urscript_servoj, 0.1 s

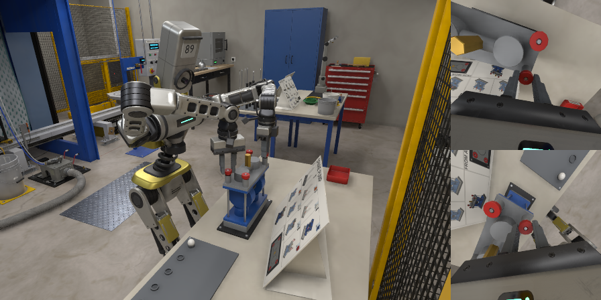R joints 132 30 -121 110 -58 73 104, 386 -109 246, 0 0 -100, -63 -78 0, 27. L joints 109 31 -96 99 -73 91 -102, 431 98 246, 0 0 -100, -19 98 0, 28. Torso joints 384. Base. Camera 877 -859 696, -51 77 -39, 83 55 -1
servoj([2.3028, 0.5186, -2.1094, 1.9203, -1.0048, 1.2764, 1.8201]) # right
rq_move(192) # right
servoj([1.9083, 0.5342, -1.6818, 1.7207, -1.2748, 1.5866, -1.7822]) # left
rq_move(191) # left
set_torso([0.384])
set_base([0.000, 0.000, 0.0000])

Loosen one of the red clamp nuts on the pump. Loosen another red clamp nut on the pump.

servoj([2.2471, 0.5479, -2.0422, 1.9223, -1.0521, 1.3243, 1.3525]) # right
rq_move(254) # right
servoj([1.9367, 0.5266, -1.7197, 1.7161, -1.2551, 1.5617, -1.2935]) # left
rq_move(255) # left
set_base([0.000, 0.000, 0.0003])
